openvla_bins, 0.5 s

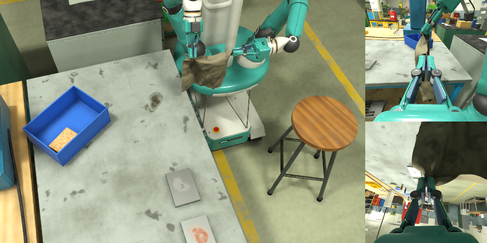R 38 -265 1469, 1 92 39, 96 -12 27, 3. L 214 -281 1512, -98 16 -11, -19 -83 52, 2. Camera 2222, 1 -56 -83

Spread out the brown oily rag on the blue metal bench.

66 129 128 126 125 143 15 69 127 128 138 134 139 0
